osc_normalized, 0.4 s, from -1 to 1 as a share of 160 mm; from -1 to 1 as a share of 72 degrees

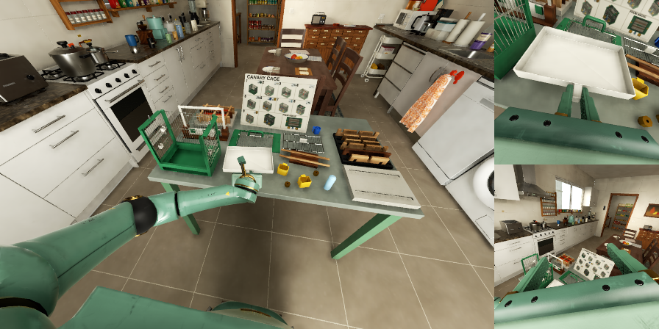R 468 -189 680, 80 59 -7, 58 -75 32, 110. L 594 92 65, 81 11 -57, 13 -99 0, 15. Base. Head 10 47. Camera 139 14 613, 67 12 -73, 17 -98 0

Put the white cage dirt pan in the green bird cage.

[0.000, 0.000, 0.000, 0.000, 0.000, 0.000, -1.00, -0.588, -0.011, 0.164, -0.001, -0.003, -0.009, 1.00, 0.000, 0.000, 0.000, 0.000, 0.000]
